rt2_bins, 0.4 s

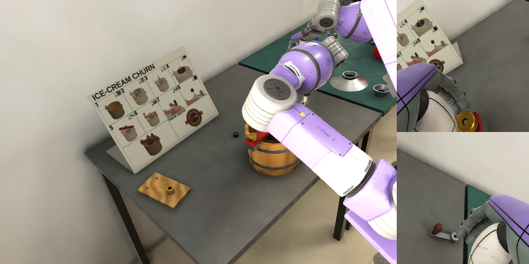R 661 -270 960, 0 0 -100, 97 -26 0, 47, tips 15 16 124, 24 77 125, 7 78 125, -10 40 66. L 525 -57 942, 0 0 -100, -98 -18 0, 40, tips 15 -19 124, 24 -74 126, 6 -74 125, -10 -41 66. Base. Camera -19 678 1557, 66 -44 -61, -64 -76 -14

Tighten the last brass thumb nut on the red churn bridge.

0 128 128 128 128 128 128 131 128 128 128 128 128 128 128 128 128 128 128 128 127 128 128 129 128 195 149 128 128 128 128 128 128 128 128 128 128 128 128 128 128 128
